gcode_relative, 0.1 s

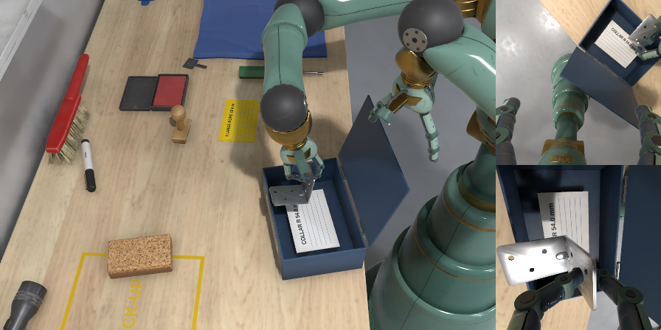R 399 -155 145, -20 13 -97, -82 52 23, 0, tips 0 0 93, 0 6 96. L 356 -32 312, 0 0 -100, 0 -100 0, 83, tips 0 50 96, 0 -49 97. Camera 818 217 847, -40 -50 -77, -75 66 -4

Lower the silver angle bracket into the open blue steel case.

T1 G91 G1 X-4.3 Y3.2 Z-2.3 A0.4 B1.3 C0.2 S0.0
